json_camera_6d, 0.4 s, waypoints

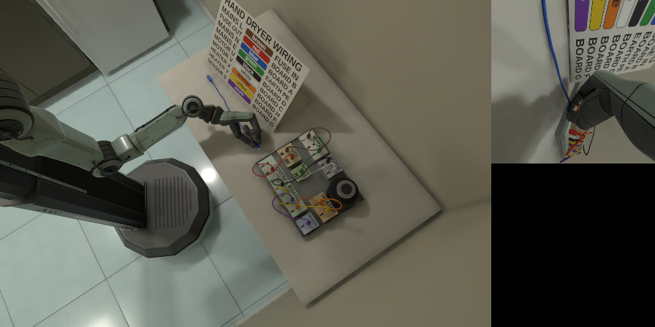R 35 -78 1200, 50 82 29, 84 -54 7, 0, tips 18 45 147, 23 69 150, 8 54 76, -13 51 67. Base. Camera 2045, -8 -28 -96
{"arm": {"position": [0.035, -0.078, 1.200], "rotation": [-0.210, -0.207, 0.956, 0.839, -0.540, 0.067], "gripper": 0.000, "thumb": [0.018, 0.045, 0.147], "index": [0.023, 0.069, 0.150], "middle": [0.008, 0.054, 0.076], "ring": [-0.013, 0.051, 0.067]}, "base": [0.000, 0.000, 0.000]}

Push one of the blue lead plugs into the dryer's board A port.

{"arm": {"position": [-0.004, -0.098, 1.142], "rotation": [-0.034, -0.470, 0.882, 0.869, -0.450, -0.206], "gripper": 0.000, "thumb": [0.025, 0.064, 0.141], "index": [0.025, 0.047, 0.142], "middle": [0.008, 0.054, 0.075], "ring": [-0.013, 0.053, 0.067]}, "base": [0.000, 0.000, 0.000]}
